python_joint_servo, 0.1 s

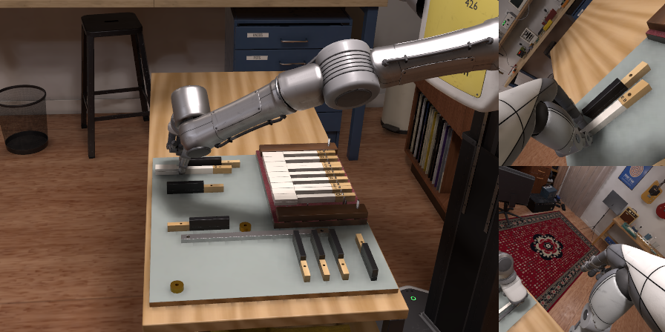R joints 78 74 -29 94 -102 101 -147, 595 -318 502, 0 0 -100, 100 0 0, 104, tips 9 -10 133, 25 112 135, 7 113 135, -11 113 131. L joints 87 1 -127 34 2 42 77, 680 -204 35, 17 -5 -98, 26 97 0, 0, tips 17 -39 134, 17 -63 135, 7 -47 76, -11 -43 67. Torso joints 794. Camera 1038 1061 810, -33 -79 -51, -93 37 3
right.servo_j([1.356, 1.296, -0.500, 1.648, -1.773, 1.764, -2.559])
right.gripper.move(0.104)
right.move_thumb(0.009, -0.010, 0.133)
right.move_index(0.025, 0.112, 0.135)
right.move_middle(0.007, 0.113, 0.135)
right.move_ring(-0.011, 0.113, 0.131)
left.servo_j([1.515, 0.023, -2.211, 0.600, 0.028, 0.728, 1.350])
left.gripper.move(0.000)
left.move_thumb(0.017, -0.039, 0.134)
left.move_index(0.017, -0.063, 0.135)
left.move_middle(0.007, -0.047, 0.076)
left.move_ring(-0.011, -0.043, 0.067)
torso.move(0.794)

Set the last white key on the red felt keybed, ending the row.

right.servo_j([1.356, 1.296, -0.500, 1.649, -1.773, 1.764, -2.558])
left.servo_j([1.554, 0.052, -2.195, 0.659, 0.017, 0.715, 1.370])
left.move_thumb(0.017, -0.052, 0.130)
left.move_index(0.019, -0.051, 0.131)
left.move_middle(0.007, -0.047, 0.073)
left.move_ring(-0.011, -0.043, 0.065)
